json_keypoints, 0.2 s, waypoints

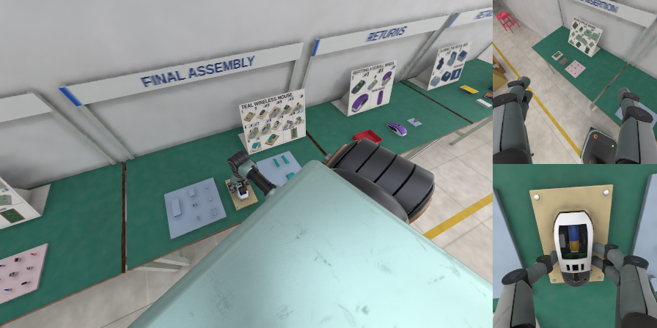R 405 -278 42, 0 0 -100, 34 94 0, 46, tips 0 -32 145, 12 32 147, -12 31 146. L 305 377 700, 63 38 -68, 39 -91 -13, 126, tips 0 75 145, 12 -74 147, -12 -74 147. Base. Head -42 56. Camera 104 -47 814, 42 -38 -83, -67 -74 0
{"right": {"points": [404.8, -278.1, 161.6, 393.7, -309.1, 41.5, 416.0, -246.7, 41.6], "thumb": [0.0, -31.8, 145.2], "index": [11.5, 32.2, 146.5], "middle": [-11.5, 31.2, 146.4]}, "left": {"points": [229.0, 332.3, 781.2, 333.9, 310.9, 690.1, 276.3, 443.7, 709.8], "thumb": [0.0, 75.1, 145.4], "index": [11.5, -74.1, 146.5], "middle": [-11.5, -74.1, 146.5]}, "base": [0.0, 0.0, 0.000], "head": [-0.733, 0.976]}

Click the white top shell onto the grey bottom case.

{"right": {"points": [404.7, -278.2, 160.7, 392.6, -311.2, 40.6, 416.5, -244.5, 40.7], "thumb": [0.0, -34.9, 145.4], "index": [11.5, 35.0, 146.7], "middle": [-11.5, 34.0, 146.5]}, "left": {"points": [229.2, 332.3, 781.4, 334.0, 310.9, 690.4, 276.4, 443.7, 710.0]}, "base": [0.0, 0.2, 0.000]}
